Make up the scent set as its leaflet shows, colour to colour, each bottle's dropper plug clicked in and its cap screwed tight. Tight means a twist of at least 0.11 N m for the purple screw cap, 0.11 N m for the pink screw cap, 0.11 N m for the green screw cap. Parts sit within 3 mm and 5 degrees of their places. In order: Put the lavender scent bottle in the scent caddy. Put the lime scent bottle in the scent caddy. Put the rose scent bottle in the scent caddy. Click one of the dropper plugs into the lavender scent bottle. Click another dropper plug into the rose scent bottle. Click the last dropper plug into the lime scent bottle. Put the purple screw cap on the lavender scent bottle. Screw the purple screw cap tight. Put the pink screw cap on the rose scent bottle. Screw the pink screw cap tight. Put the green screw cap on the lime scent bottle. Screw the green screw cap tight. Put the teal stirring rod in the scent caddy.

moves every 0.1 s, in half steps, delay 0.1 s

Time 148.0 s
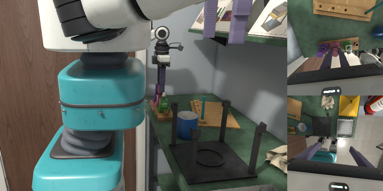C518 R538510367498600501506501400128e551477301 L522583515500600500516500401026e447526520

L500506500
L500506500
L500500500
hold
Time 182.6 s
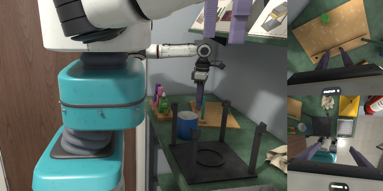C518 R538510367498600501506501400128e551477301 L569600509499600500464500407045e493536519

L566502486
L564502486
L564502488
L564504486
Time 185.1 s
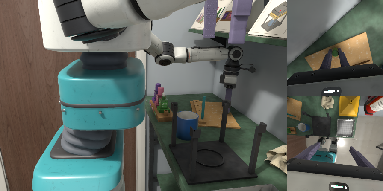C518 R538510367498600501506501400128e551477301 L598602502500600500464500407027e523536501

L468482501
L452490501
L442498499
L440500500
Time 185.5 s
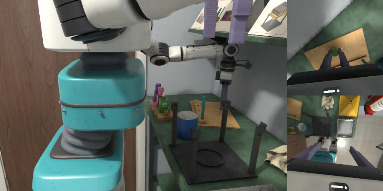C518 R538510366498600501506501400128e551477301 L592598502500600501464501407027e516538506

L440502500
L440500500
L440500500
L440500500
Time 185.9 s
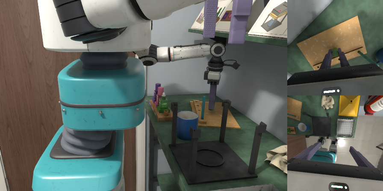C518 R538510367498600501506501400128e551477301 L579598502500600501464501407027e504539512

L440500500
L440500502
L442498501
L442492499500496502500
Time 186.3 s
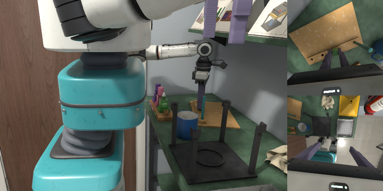C518 R538510367498600501506501400128e551477301 L565598502500600501464501407027e492537518

L446482499500490500500
L452472499498486500500
L458462499498484502500
L462454497500480502500
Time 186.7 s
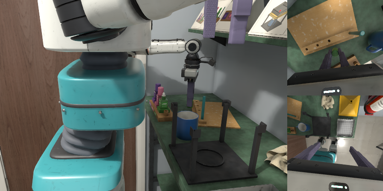C518 R538510366498600501506501400128e551477301 L554594501501600500470501405027e481531523

L464452499500478502500
L466450501500478502500
L466450503500478502500e474450519
L464454503500478502500e470462513
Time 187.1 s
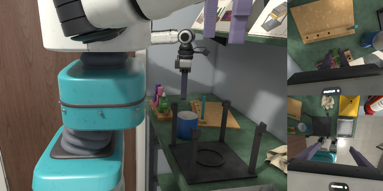C518 R538510366498600501506501400128e551477301 L546584501500600501486501401027e475522527

L460462499498480500500
L454474495498480500500
L448486495500480502500e456530485
L446496495502482502500e452518487
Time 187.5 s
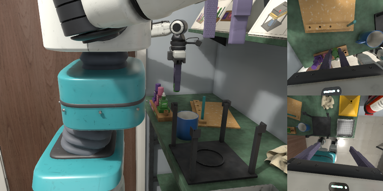C518 R538510367498600501506501400128e551477301 L537575501501600500502500400027e467520527

L450502495502484502500e454506489
L460502497500488502500e462500491
L474500499500492502500e474496497
L486502498e484494500
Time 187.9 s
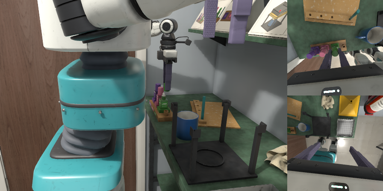C518 R538510366498600501506501400128e551477301 L526575499500600500514500401027e457523524

L494504500500498500500e492488502
L498506500e494486504
L500508500
L502510500
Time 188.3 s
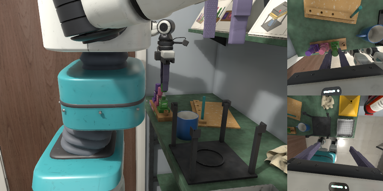C518 R538510366498600501506501400128e551478301 L524576499500600500516500401027e454521525

L500512500
L500512500
L500510500
L498506500
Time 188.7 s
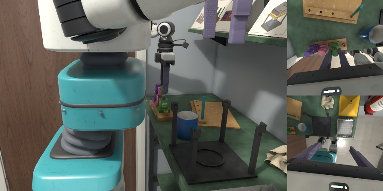C518 R538510367498600501506501400128e551477301 L524578499500600500516500401027e454521525

hold
L500500500
hold
hold
L500500500
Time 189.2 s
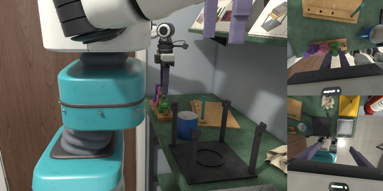C518 R538510367498600501506501400128e551477301 L524579499500600500516500401027e454521524

L498500498
L498502498
L500506500
L500508500
L500508500
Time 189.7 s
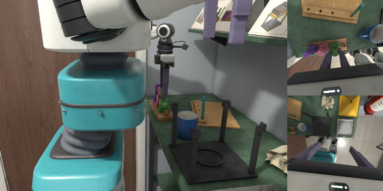C518 R538510366498600501506501400128e551477301 L524580499500600500516500401027e453521524

L500510500
L500510498
L500508498
L500508500
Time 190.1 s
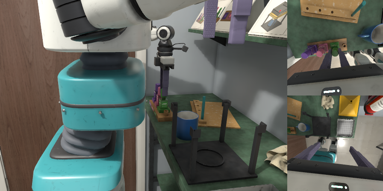C518 R538510367498600501506501400128e551477301 L524582499500600500516500401027e453521524

L500508500
L500508500
L500506498
L500500500
hold
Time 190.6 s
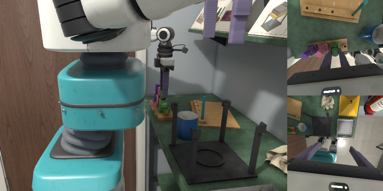C518 R538510366498600501506501400128e551477301 L524583499500600501516501401027e453521524

hold
hold
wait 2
L500500498500504500500
L500502498500510500500
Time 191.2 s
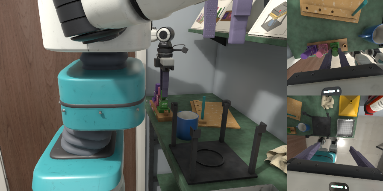C518 R538510367498600501506501400128e551477301 L524583499500600500516500401027e453522524

L500502498498522500500
L500504498498540500500
L500504498500552500500
L500502498500556500500
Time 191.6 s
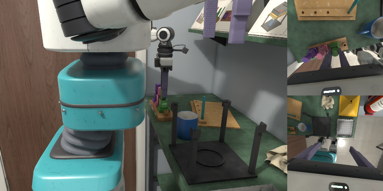C518 R538510367498600501506501400128e551477301 L524583499500600501499501400027e453521524

L500502500498556500500
L500502500498556500500
L500504498500556500500
L500502498500556500500
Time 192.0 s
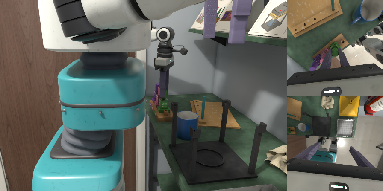C518 R538510367498600501506501400128e551478301 L524583499500600501458500409027e453519525

L500502498498556500500
L500502500498556500500
L500504498498556500500
L500502498500556500500
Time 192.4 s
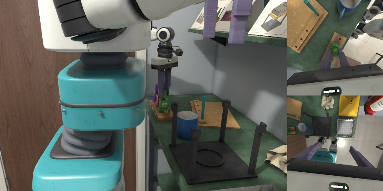C518 R538510367498600501506501400128e551477301 L524583499500600501424500435027e454517526

L500502498500556500500
L500502498498554500500
L500502500498554500500
L500504498500556500500
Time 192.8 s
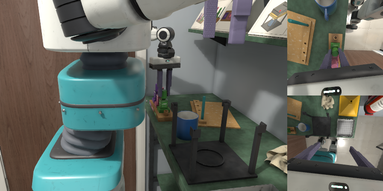C518 R538510367498600501506501400128e551477301 L524583499500600501404500471027e454516526

L500502498500556500500
L500502500498556500500
L500502500498556500500
L500502498500556500500
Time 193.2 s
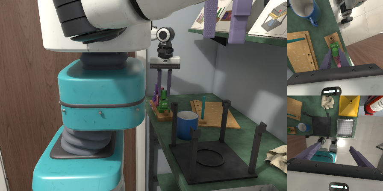C518 R538510366498600501506501400128e551477301 L524583498500600501400500508027e454514527

L500502498500556500500
L500504500498554500500
L500502500498554500500
L500502498500556500500
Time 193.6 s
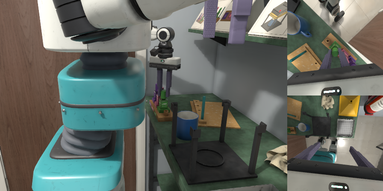C518 R538510366498600501506501400128e551477301 L524583498501600500415500553027e454513527

L500502498500556500500
L500502500500556500500
L500502500498554500500
L500504500498554500500
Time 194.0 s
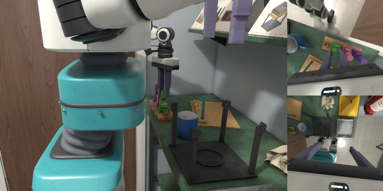C518 R538510366498600501506501400128e551477301 L524583498501600500445500583027e454512527

L500502500500556500500
L500502498500556500500
L500502498500550500500
L500502500500534500500
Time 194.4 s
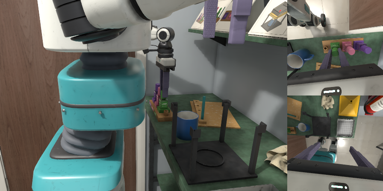C518 R538510366498600501506501400128e551477301 L524583498501600500484500599027e455511527

L500502500498520500500
hold
hold
L500502498500500500515
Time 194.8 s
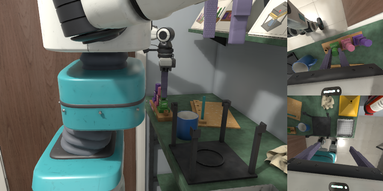C518 R538510366498600501506501400128e551477301 L523583498500600500502500600027e454511527

L500502498500500500510
Le498508498
L500500500500496500500
L500500502500484500500e498518494
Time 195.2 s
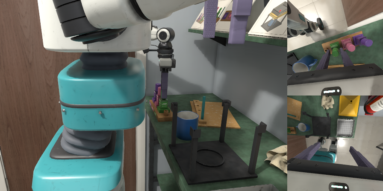C518 R538510366498600501506501400128e551478301 L523584498500600500502500600042e455512527

L500500502500468500500e492532490
L500500500500440500500
L500500498500414500500e496530490
L500500500500404500500
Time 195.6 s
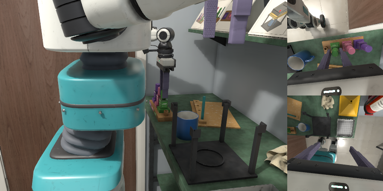C518 R538510367498600501506501400128e551477301 L523584498500600500476500597037e454517526

L500500500500402500500e498516494
L500502500500402500500e500504498
L500500500500402500500
L500500500500402500500
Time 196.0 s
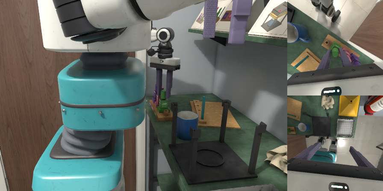C518 R538510367498600501506501400128e551477301 L524584498501600500417500556037e453521524

L500500500500402500500
L500500500500400500500
L500500500500400500500
L500500500500402502500e504500502
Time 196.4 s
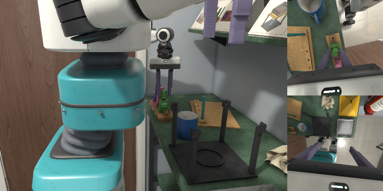C518 R538510367498600501506501400128e551477301 L524584498501600500401501484037e452526522

L500500500500402502500
L500500500500402500500e502500500
L500500500500402500500e500500500
L500498502500402500500e500492504
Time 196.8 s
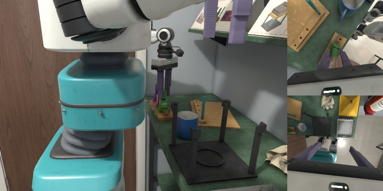C518 R538510367498600501506501400128e551478301 L524584499500600500438500421037e453527521

L500500500500400500500
L500500500500400500500e500496502
L500500500500402500500e500496502
L500500500500402500500e500496502
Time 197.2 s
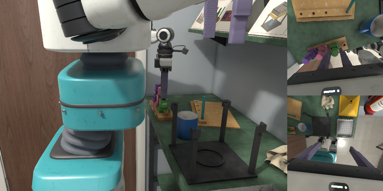C518 R538510366498600501506501400128e551477301 L524584499500600500509500400037e453527522

L500500500498402500500e500498500
L500500500500402500500
L500500500500400500500e500502500
L500500500500400500500e500500500
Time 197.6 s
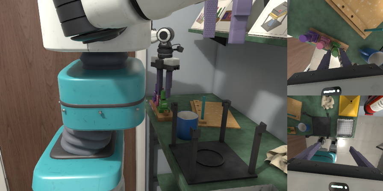C518 R538510367498600501506501400128e551477301 L523584499499600500574500433037e453527521

L500500500500402500500e500498500
L500500498500402500500e498498502
L500500498500402500500e498502500
L502500500500402500500e498498502
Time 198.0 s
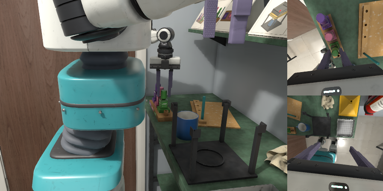C518 R538510367498600501506501400128e551477301 L523584499500600500600500501037e453527522

L500500500500406500500e498502500
L500500500500428500500
L500498500500456498500
L500500500500480500500
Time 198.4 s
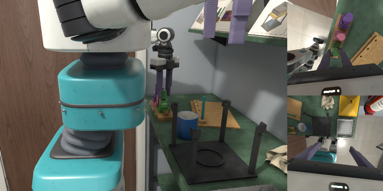C518 R538510366498600501506501400128e551478301 L523583498500600500578500563037e453528521

L500500500500494500500
L500500500
L500500500500500500482
hold
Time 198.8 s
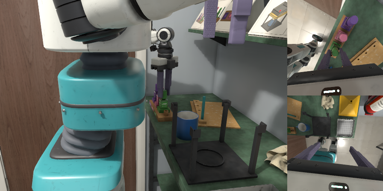C518 R538510367498600501506501400128e551477301 L523583498500600500572500570037e453529521

L500500500
hold
hold
hold
L500502500500504500500
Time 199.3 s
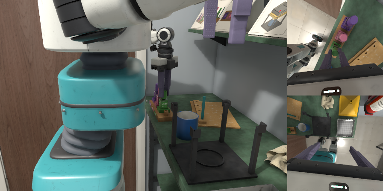C518 R538510367498600501506501400128e551477301 L523583498500600500572500570027e453529521

L500504500500510500500
L500504500500522500500
L500504500500536500500
L500504500500544500500
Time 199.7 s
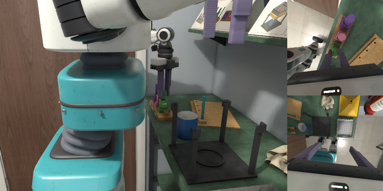C518 R538510366498600501506501400128e551477301 L523583498500600500580500560027e453528521

L500504500500548500500
L500504500500548500500
L500504500500548500500
L500504500500548500500
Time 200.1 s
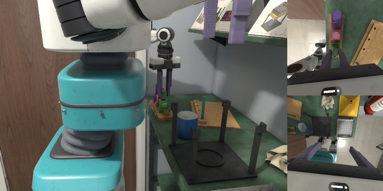C518 R538510366498600501506501400128e551478301 L523583499500600500594500533027e453526522

L500502500500548500500
L500502500500548500500
L500504500500548500500
L500504500500548500500
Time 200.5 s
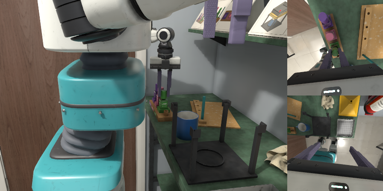C518 R538510366498600501506501400128e551478301 L523583499500600500600500494027e453524523

L500504500500548500500
L500504500500548500500
L500502500500548500500
L500502500500546500500
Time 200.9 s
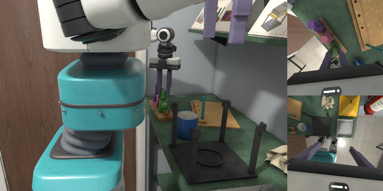C518 R538510366498600501506501400128e551477301 L523584499499600500591501459027e453521524

L500504498500546500500
L500504498500548500500
L500504500498548500500
L500504500498548500500
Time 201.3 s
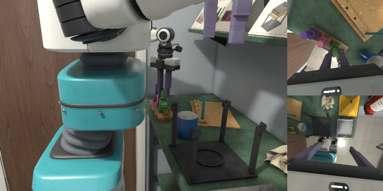C518 R538510366498600501506501400128e551477301 L523584499499600501571501430027e454520525

L500502498500548500500
L502502498500548500500
L502504498498548500500
L500504498498548500500
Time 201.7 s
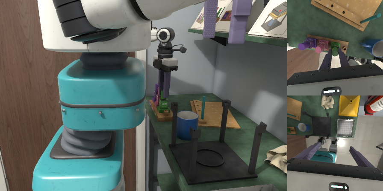C518 R538510367498600501506501400128e551477301 L524584499499600501542501409027e454518526

L500504498498546498500
L500502498498546500500
L502502498498548500500
L502504498498548500500
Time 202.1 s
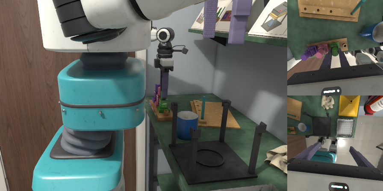C518 R538510367498600501506501400128e551477301 L524584499499600501507501400027e454517526

L500504498498548500500
L500504498498548500500
L500502496500548500500
L500502496500548500500
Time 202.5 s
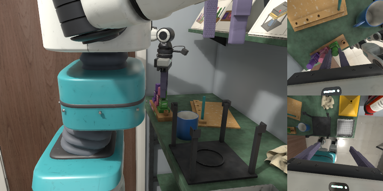C518 R538510366498600501506501400128e551477301 L524584499499600501472501404027e454516526

L500504498498548500500
L500504498498546500500
L500504498498546500500
L500504496498548500500
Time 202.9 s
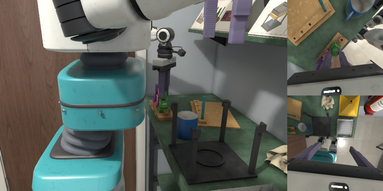C518 R538510366498600501506501400128e551477301 L524584499500600502440501420027e454515527

L500502496498548500500
L500502496498548500500
L500504496498548500500
L500504496498548500500
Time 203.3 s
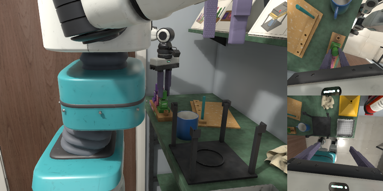C518 R538510367498600501506501400128e551478301 L524584499500600502416501446027e454514527

L500504496498548500500
L500502496498548500500
L500504496498546500500
L500504496498546500500
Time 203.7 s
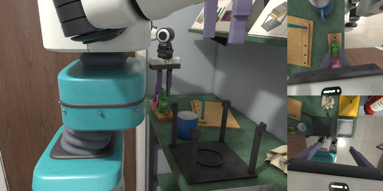C518 R538510367498600501506501400128e551477301 L524584499500600502402501479027e454513527

L500502496498548500500
L500502498498548500500
L500504498498548500500
L500504496498548500500
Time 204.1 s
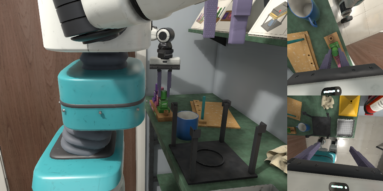C518 R538510367498600501506501400128e551477301 L524584498501600501401500515027e454512527

L500504496498548500500
L498502498498548500500
L498504498498546500500
L498504496498546502500
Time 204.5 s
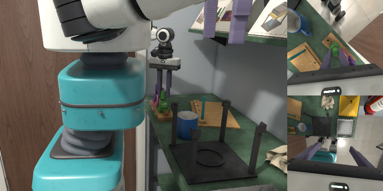C518 R538510367498600501506501400128e551477301 L524584498501600501413500549027e454511527

L500504496498548502500
L498504498498548500500
L498502498498548500500
L498504498498548500500
